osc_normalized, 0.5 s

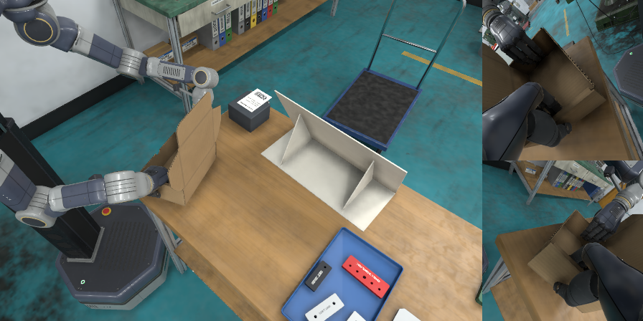R 403 -100 916, 6 1 -100, 19 98 2, 3, tips 16 38 123, 22 57 126, 4 56 125, -13 55 121, -27 55 109. L 489 107 891, 8 -4 -100, 37 93 -1, 4, tips 15 -37 124, 17 -55 125, 4 -55 125, -12 -54 121, -28 -52 109. Base. Camera 667 -589 1708, -2 61 -79, 100 3 0

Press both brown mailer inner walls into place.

[0.076, -0.115, -0.006, -0.009, -0.008, 0.146, 1.00, 0.000, 0.000, 0.000, 0.000, 0.000, 0.000, 0.000, 0.000, 0.000, 0.000, 0.000, 0.000, 0.000, 0.000, 0.000, -0.171, -0.035, 0.089, 0.008, 0.002, 0.270, 1.00, 0.000, 0.000, 0.000, -0.003, 0.008, -0.004, 0.000, 0.000, 0.000, 0.000, 0.000, 0.000, 0.000, 0.000, 0.000, 0.000, 0.000, 0.000]
